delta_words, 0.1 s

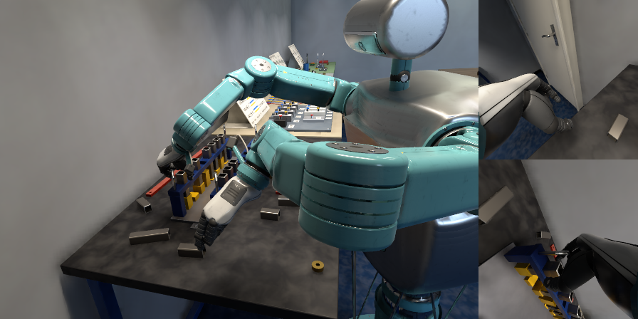R -204 382 807, 15 86 48, -96 0 28, 27, tips 16 18 124, 16 76 126, 6 44 68. L -88 374 499, -35 91 22, 54 0 84, 28, tips 15 -17 125, 15 -76 126, 6 -44 74. Base. Camera 502, -3 39 92, 100 8 0

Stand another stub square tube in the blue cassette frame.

R up 6 away 1 open 1t500498500i500500500m500500505 L left 2 down 22 away 32 tipaway 3 ccw 7 tipleft 5t500501500i500500500m500500500
